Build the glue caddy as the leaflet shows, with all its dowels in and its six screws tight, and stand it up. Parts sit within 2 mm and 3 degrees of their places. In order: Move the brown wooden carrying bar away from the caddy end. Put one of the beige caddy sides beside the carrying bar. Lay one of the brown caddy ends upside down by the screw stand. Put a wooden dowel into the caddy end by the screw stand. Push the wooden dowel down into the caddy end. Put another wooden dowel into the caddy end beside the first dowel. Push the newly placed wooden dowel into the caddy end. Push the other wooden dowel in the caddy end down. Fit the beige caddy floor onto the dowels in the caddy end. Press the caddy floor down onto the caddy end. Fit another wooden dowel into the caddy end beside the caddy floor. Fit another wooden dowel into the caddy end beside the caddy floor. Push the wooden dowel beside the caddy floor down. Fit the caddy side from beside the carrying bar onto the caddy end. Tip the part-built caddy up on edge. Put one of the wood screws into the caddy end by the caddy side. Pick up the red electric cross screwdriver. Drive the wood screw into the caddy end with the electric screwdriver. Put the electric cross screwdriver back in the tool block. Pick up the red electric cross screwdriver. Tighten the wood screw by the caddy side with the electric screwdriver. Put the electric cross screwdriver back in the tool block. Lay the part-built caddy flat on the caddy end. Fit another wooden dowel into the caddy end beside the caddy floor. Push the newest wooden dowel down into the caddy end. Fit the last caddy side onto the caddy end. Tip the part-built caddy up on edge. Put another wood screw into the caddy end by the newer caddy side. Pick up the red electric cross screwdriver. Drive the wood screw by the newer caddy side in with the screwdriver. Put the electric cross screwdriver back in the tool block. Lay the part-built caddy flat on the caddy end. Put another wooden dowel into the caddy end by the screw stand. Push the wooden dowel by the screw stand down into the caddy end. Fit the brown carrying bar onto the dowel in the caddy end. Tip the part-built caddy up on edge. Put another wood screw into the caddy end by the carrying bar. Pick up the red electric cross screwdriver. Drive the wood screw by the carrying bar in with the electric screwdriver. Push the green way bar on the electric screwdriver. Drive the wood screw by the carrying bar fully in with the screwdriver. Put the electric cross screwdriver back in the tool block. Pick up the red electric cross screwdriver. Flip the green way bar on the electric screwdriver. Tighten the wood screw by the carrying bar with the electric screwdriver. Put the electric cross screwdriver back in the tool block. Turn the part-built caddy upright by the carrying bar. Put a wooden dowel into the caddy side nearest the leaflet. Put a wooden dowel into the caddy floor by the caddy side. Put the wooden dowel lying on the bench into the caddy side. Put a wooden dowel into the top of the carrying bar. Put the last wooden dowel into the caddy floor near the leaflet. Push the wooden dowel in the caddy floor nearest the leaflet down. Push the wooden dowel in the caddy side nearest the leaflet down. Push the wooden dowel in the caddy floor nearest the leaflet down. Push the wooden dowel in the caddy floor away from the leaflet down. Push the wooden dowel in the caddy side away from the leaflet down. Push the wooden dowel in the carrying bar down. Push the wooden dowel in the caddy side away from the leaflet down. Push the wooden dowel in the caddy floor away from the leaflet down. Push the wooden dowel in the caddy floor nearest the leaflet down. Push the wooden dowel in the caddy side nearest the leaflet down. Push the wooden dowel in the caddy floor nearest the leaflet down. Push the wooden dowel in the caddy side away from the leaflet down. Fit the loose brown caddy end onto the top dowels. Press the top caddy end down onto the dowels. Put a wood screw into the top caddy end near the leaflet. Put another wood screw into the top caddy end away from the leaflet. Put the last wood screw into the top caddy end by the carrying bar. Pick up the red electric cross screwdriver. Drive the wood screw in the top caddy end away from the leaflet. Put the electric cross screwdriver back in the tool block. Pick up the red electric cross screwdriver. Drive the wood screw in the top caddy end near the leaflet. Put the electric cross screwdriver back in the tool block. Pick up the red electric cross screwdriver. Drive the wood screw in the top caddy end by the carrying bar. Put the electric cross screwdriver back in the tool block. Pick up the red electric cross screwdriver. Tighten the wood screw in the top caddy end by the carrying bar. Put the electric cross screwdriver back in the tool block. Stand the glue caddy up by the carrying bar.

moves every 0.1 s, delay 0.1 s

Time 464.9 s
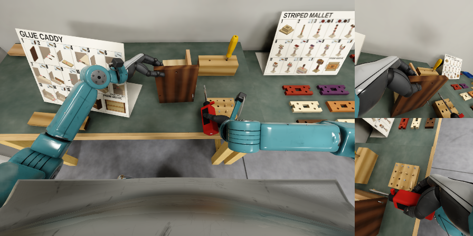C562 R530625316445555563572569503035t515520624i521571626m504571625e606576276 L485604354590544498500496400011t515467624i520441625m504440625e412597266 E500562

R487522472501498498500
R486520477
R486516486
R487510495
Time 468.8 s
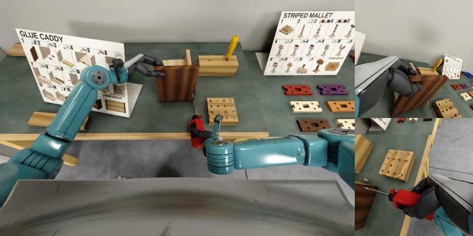C562 R520637309446556563574567504035t515520624i521571626m504571625e595587276 L485604354590544498500496400011t517467624i524441626m504440625e413597266 E500562

R500500503 L501504500
Rt505531491i499478493m500488496
R501499502 Lt504456474i496526487m500515493
hold
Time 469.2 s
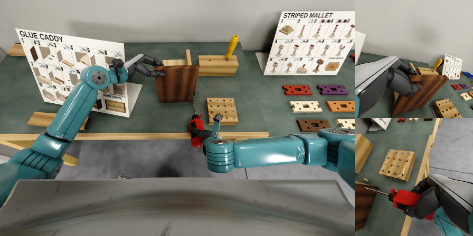C562 R520637309446556563574567504035t515520624i521571626m504571625e595586276 L485604354590544498500496400011t517467624i523441626m504440625e412597266 E500562

Li496527486m501514493
hold
hold
R500500503
R500500504
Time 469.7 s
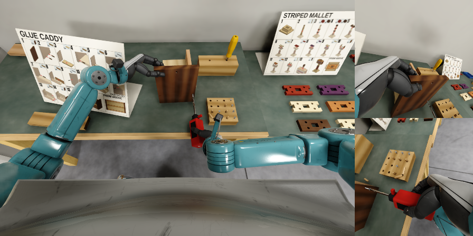C562 R520637309446556563574567504036t515520624i520570626m504571625e595586276 L485604354590544498500496400011t516467624i523441625m504440625e412597266 E500562

hold
R501499505
R501499506
R500499506
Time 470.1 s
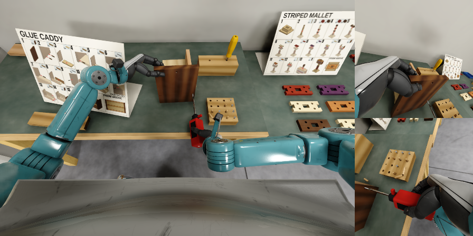C562 R520637310446556563574567504036t514520624i520570626m504571625e595586276 L485604354590544498500496400011t517467624i523441625m504440625e413598266 E500562

hold
hold
hold
L500504500
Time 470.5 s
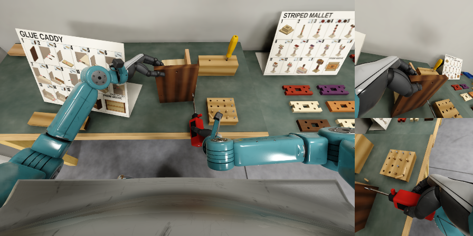C562 R520637310446556563574567504035t514520624i520570626m504571625e595586276 L485604354590544498500496400011t517467624i523441625m504440625e413598266 E500562

L500503500
R499499502 L500502500
Rt507532490
hold
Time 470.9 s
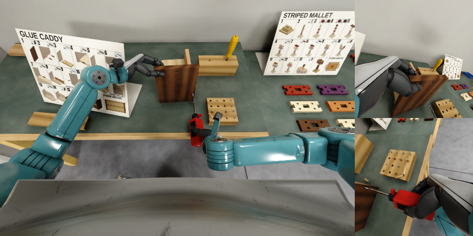C562 R520637310446556563574567504036t514520624i520570626m504571625e595586276 L485604354590544498500496400011t516467624i523441625m504440625e412597266 E500562

hold
Lt501475490i498515494m500508496
Lt500501500i500501500m500501500
Li500499500m500499500
Lt500501500i500499500m500499500
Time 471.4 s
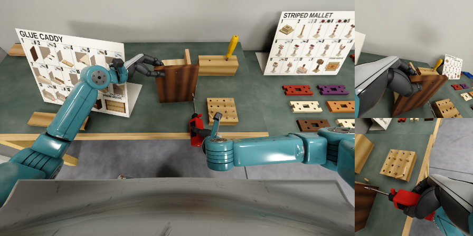C562 R520637310446556563574567504035t515520624i520570626m504571625e595586276 L485604354590544498500496400014t517469624i523440626m504439625e413597266 E500562

L501501500t500501500i500498500m500498500
Lt500502500i500498500m500498500
Lt499508500i499492500m500491500
Lt499512500i499486499m500486500
Lt499511500i499488499
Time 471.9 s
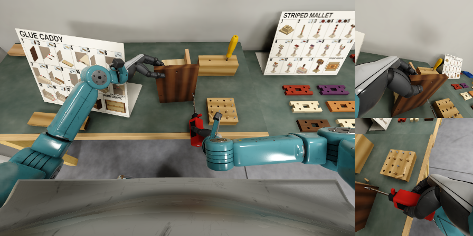C562 R520637310446556563574567504035t515520624i520570626m504571625e595586276 L485604354589545497499495400026t516474624i523433626m504432625e413597266 E500562

Li499493500m500494500
Li499498500m500499500
Lt500501500
hold
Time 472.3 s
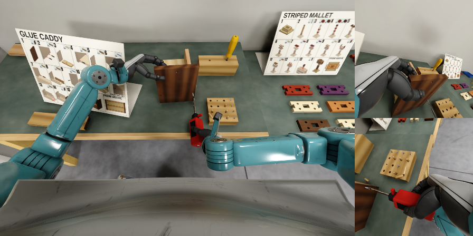C562 R520637310446556563574567504035t515520624i520570626m504571625e595586276 L485604354589545497499495400044t515483624i521424625m504424625e413597266 E500562

hold
hold
L501499500500500503500
L502498500500500507500
L504496500500499512500
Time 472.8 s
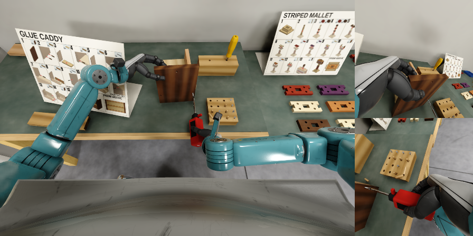C562 R520637310446556563574567504035t515520624i520570626m504571625e595586276 L486604354588547497500496400044t515483624i521424625m504424625e413597267 E500562

L504494500500499515500
L505494500500499516500
L506495501500499516500
L511496502500499512500
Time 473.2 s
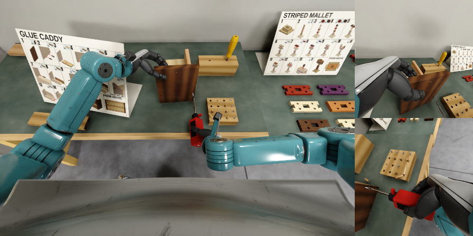C562 R520637310446556563574567504035t515520624i520570626m504571625e595586276 L487603354576565499502496400044t515483624i521424625m504424625e413595271 E500562

L517498503500499508500
L522500502500500504500
L525500502500500502500
L526500501
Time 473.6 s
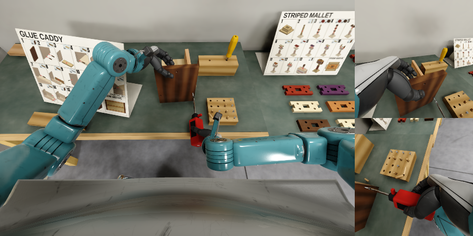C562 R520637310446556563574567504036t515520624i520570626m504571625e595586276 L494602355569573499503496400044t515483624i521424625m504424625e419594277 E500562

L525500501500500501500
L525500501
L524499502500500501500e514494511
L520500502500500501500t500495500i500503500m500501500e507492511
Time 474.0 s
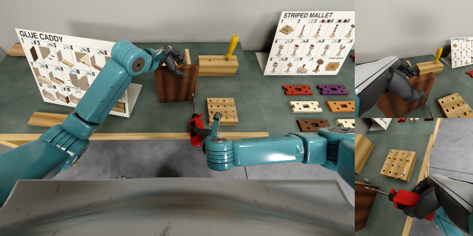C562 R520637310446556563574567504036t515520624i520570626m504571625e595586276 L507602356567574499504496400044t515483624i521424625m504424625e429593281 E500562

L514503501500500501500t500498500i500502500m500502500e503494508
L508505500t500493500i500504500e500497505
L504505500t501477495i499514497m500508498e498497503
Lt500498500i500502500m500501500
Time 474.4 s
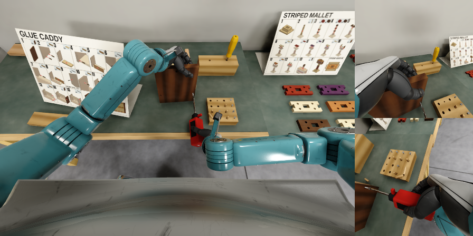C562 R520637310446556563574567504036t515520624i520570626m504571625e595586276 L511603356567575499504496400036t516478624i521427625m504426625e430591283 E500562

Lt500505501m500501501
R501499501 Lt499512502
Lt499505501
Lt500497500i500502500m500503500
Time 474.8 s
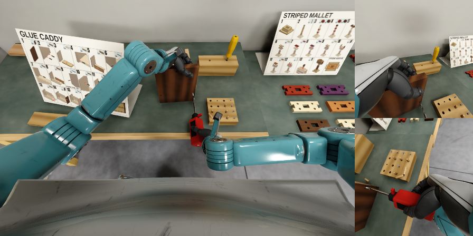C562 R520637310446556563574567504035t515520624i520570626m504571625e595586276 L511604356567575499504496400034t515478624i521429625m504428626e429591284 E500562

Lt500494500i500504500m500506500
Lt500494500i500504500
Lt500495500i500504500m500506500
Lt500495500i500504500m500506500
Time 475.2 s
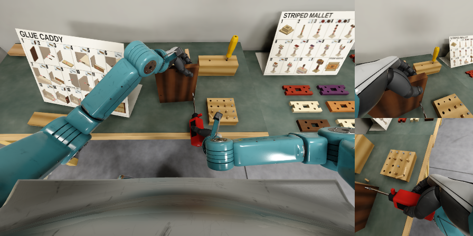C562 R520637310446556563574567504036t515520624i520570626m504571625e595586276 L511604356567575499504496400023t515472625i521433625m504434626e429591284 E500562

Lt500496500i500504500m500506500
Lt500496500i500504500m500501499
L500501500t500495500i500504500m500500499
Lt499500500i500505500
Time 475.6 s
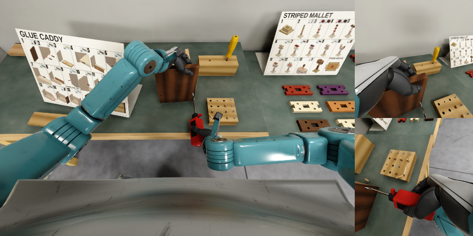C562 R520637310446556563574567504036t515520624i520570626m504571625e595586276 L511604356567575499504496400016t515468625i521437625m504437625e429591284 E500562

Lt501484494i500510496m500508497
Lt504467484i499521491m500514495
Lt507455473i498529485m501518492
Lt506457474m501517492
Lt506457474i498529485m500518492
L501500500
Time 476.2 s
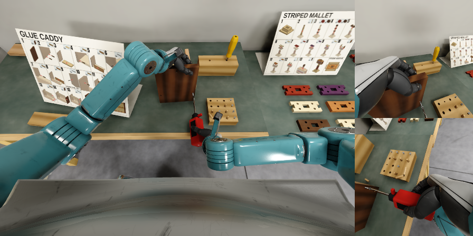C562 R520637311446556563574567504036t515520624i520570626m504571625e595586276 L511604356567575499504496400011t516465624i522439625m505438625e429591283 E500562

L501502500
L500505500
L500507500
L500508500
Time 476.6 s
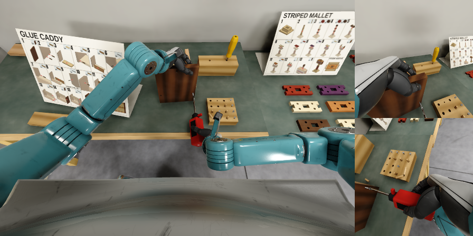C562 R520637311446556563574567504035t515520624i520570626m504571625e595586276 L511604356567574500503497400011t515465624i521439625m501439625e429591283 E500562

L500509500
L500510500
L500511501
hold
